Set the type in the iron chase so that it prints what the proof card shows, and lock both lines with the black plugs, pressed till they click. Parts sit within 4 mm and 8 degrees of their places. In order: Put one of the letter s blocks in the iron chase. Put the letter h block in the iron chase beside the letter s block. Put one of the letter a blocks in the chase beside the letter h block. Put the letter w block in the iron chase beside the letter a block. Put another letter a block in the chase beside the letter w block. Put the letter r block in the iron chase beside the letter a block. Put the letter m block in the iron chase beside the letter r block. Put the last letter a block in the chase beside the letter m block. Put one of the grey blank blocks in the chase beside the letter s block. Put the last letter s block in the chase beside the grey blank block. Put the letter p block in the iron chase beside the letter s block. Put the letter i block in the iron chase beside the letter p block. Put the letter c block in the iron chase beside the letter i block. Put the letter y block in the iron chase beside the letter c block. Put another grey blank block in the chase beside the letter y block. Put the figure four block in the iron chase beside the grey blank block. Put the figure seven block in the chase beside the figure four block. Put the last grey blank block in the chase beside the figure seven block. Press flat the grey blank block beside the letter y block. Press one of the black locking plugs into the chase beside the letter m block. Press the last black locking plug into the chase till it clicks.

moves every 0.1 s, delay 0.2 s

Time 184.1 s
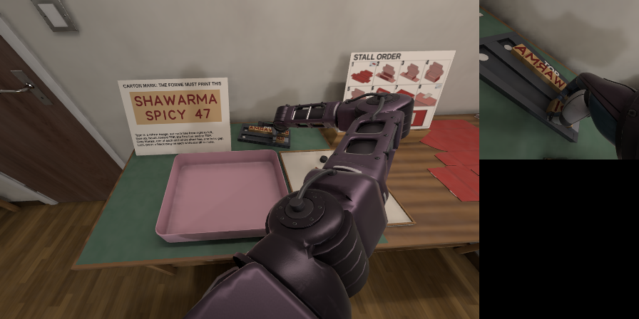C549 R544622393500600500521500598017t513518605i512557606m505538552r491535547l482535542e578548322 E451549

R500475499t500497500m500499507r500499506l501498505
R501475497500501500500m500500505l500499502
R505483494500502499500t500502500m500500504l501498503
R513492487500505498500m500500503r500500502e509494490
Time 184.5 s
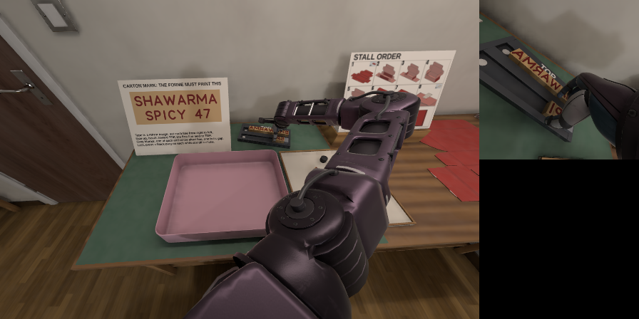C549 R544615393500600500521500598028t513511605i512566606m505536559r492534552l482534546e580545320 E451549

R522496478499508498500r500500502l501499502e513491485
R534499467499511497500
R543500458498514496500
R550502450498517495500l500501501
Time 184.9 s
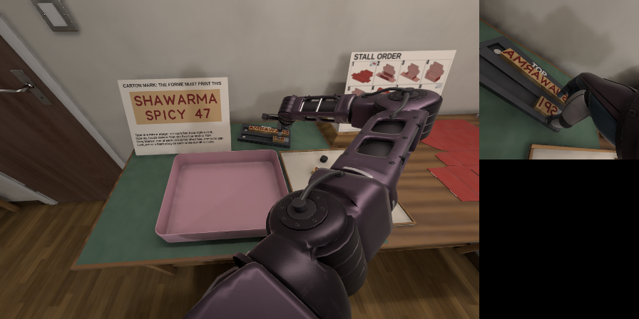C549 R549612388502600500527500596026t513512605i512566606m505536562r492533554l482532549e583543317 E451549

R553501447497518494500
R555501446496519494500
R555500448496519495500e513481465
R556499448496519495500e511483464
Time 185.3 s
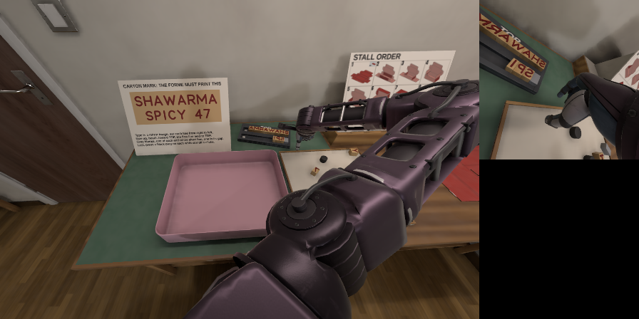C549 R568613370507600497547500588026t513512605i512566606m505536562r492533555l482533550e590534305 E451549

R558499448495519495500
R558498448495519495500
R556498449495519496500
R551500453495517496500
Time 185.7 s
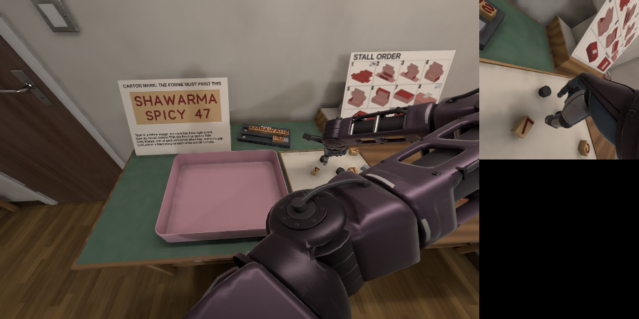C549 R591612350512599489568500573026t513512605i512566606m505536562r492533555l482533550e595526290 E451549

R546501459495516497500
R536502467496513498500
R528502475497510498500
R517502483498506498500
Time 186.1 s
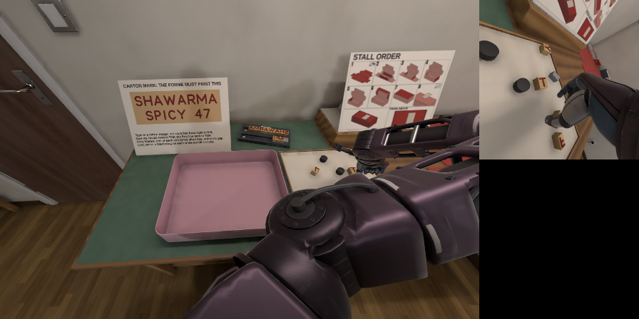C549 R612612331513597480584500555026t513512605i512566606m505536562r492533555l482533550e595520280 E451549

R510501490499504499500e502503496
Re502503497
R500499499
hold
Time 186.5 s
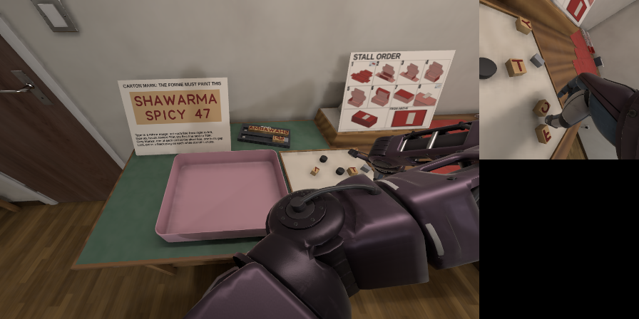C549 R621613323512596476589500546026t513512605i512566606m505536562r492533555l482533550e596520277 E451549

hold
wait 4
R498512501500501499500
R498522501
R498524501
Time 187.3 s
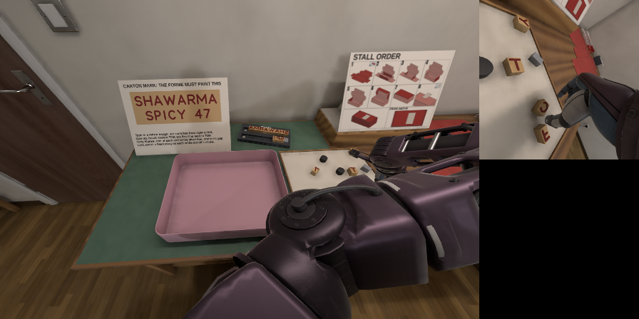C549 R621614323512596476589500545026t513512605i512566606m505536562r492533555l482533550e596521277 E451549

R499516500
R499508499
R498502499
hold
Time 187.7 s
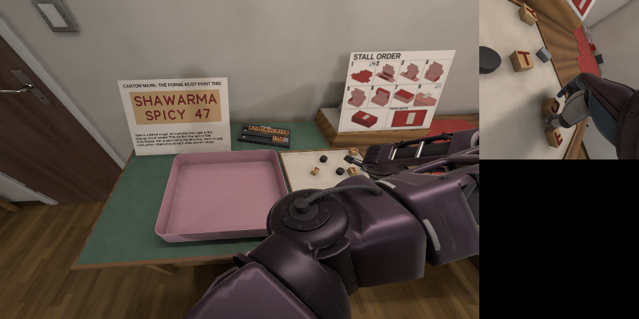C549 R621622323512596476589500545026t513512605i512566606m505536562r492533555l482533550e598526280 E451549

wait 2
Rt499505500i500495500
hold
Rt500505500i500494500
Rt500505500i500494500
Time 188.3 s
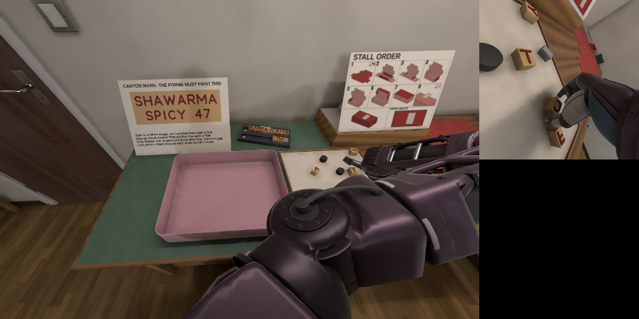C549 R621622323512596476589500545023t513514605i512564606m505536562r492533555l482533550e598526280 E451549

Rt500505500i500494500
Rt500505500i500494500
Rt500501499i500497499
Rt501508498i501492498m500500499
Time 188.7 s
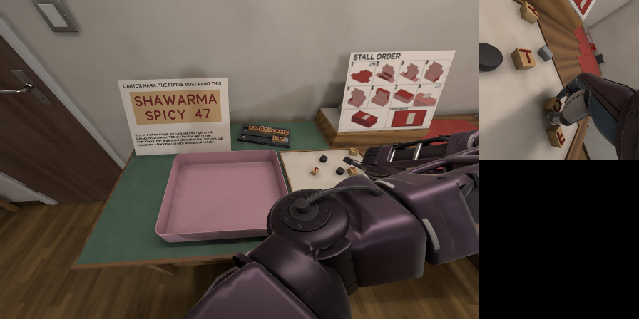C549 R621622323512596476589500545016t512519605i512558606m505536562r492533555l482533550e598526280 E451549

Rt501515496i502486496m500500497r500500498l500500498
Rt502520494i503482494
R499492500m500500497r500500497l501500498
R499478500i503482494m500500497l501500498
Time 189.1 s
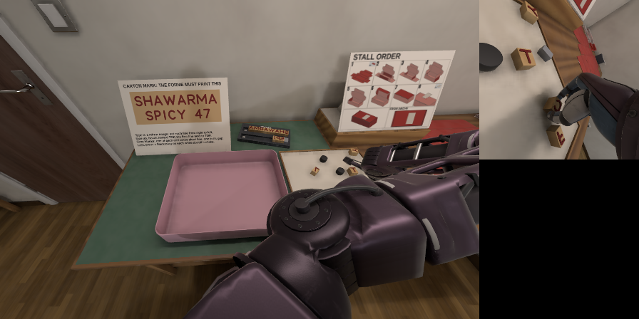C549 R621622323512596476589500545013t513521604i513556605m505536561r492534554l482533549e598526280 E451549

R497471500r500500498
R495476502m500500497r500500498l500500498
R489486508500497500500
R482494515500494499500m500500497r500500498l500500498
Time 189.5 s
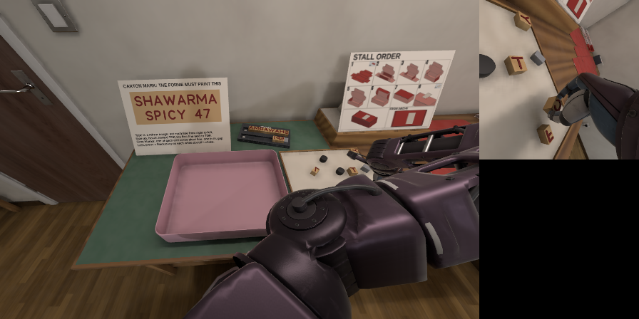C549 R620613323513596476589500545012t513522604i513556605m506536557r492533551l483533546e596520277 E451549

R471498523501491498500
R460499532502489497500r500500498l500501498
R452500538502486497500m500501499r500501498
R446501542502485497500e496516534
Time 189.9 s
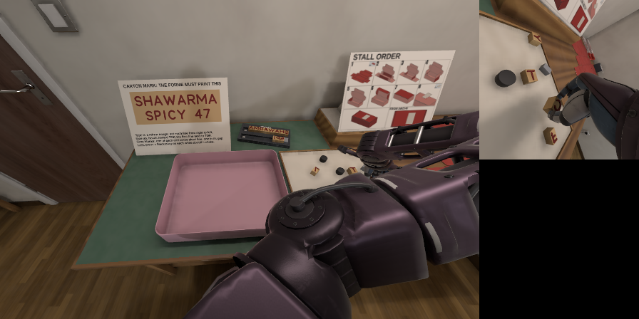C549 R610612332517596479584497554012t513522604i513556605m506536554r492533549l482533544e595520283 E451549

R444500544503484497500e490513540
R444500545503483497500e483508545
R445500544503483497500e475502548
R445501544503483497500e474505546
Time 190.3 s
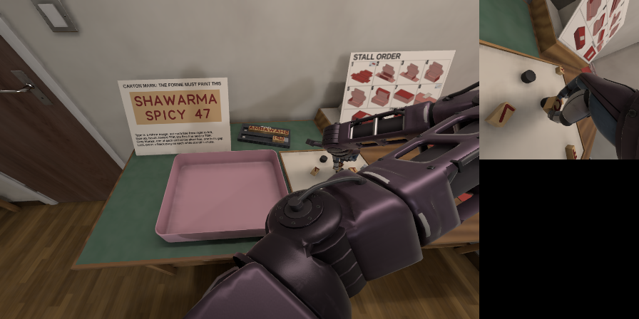C549 R592612347524596485572492569013t513522604i513556605m506537553r492534548l482534544e593524293 E451549

R446500544504483498500e475509540
R446499545504483498500e478515535
R446499545504483498500
R445499545504483498500
